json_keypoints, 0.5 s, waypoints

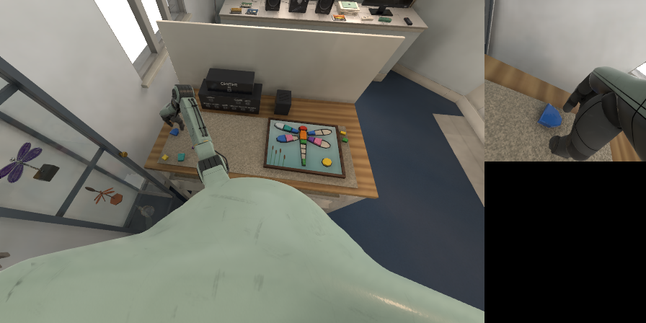R 629 431 62, 0 -1 -100, 27 96 -1, 30, tips 19 22 148, 20 90 150, 8 53 89, -13 49 80. Camera 94 8 746, 47 5 -88, 12 -99 0
{"arm": {"points": [628.9, 431.9, 182.4, 621.7, 406.6, 62.7, 635.4, 454.8, 62.2], "thumb": [19.4, 22.1, 148.5], "index": [19.8, 90.1, 150.2], "middle": [7.8, 52.6, 89.1], "ring": [-13.3, 48.8, 79.5]}}

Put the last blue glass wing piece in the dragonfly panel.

{"arm": {"points": [624.3, 447.1, 173.3, 617.3, 422.6, 53.3, 631.2, 471.5, 53.3], "thumb": [19.6, 22.4, 148.5], "index": [19.3, 89.4, 150.2], "middle": [7.9, 53.1, 88.6], "ring": [-13.2, 48.8, 79.6]}}
